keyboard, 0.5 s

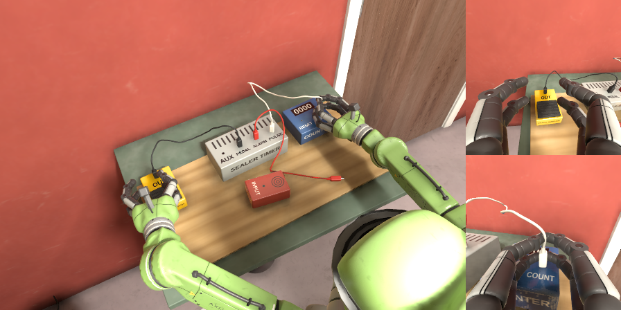R 193 855 814, -59 6 80, 80 -6 60, 0, tips 19 0 146, 18 6 146, -18 11 146, -18 -12 145. L -253 746 483, -33 32 89, 94 0 34, 49, tips 18 33 147, 18 -32 147, -18 -33 147, -18 32 147. Base. Camera 956, -6 80 60, 100 8 0

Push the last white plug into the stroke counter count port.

R> d1 f4 s1
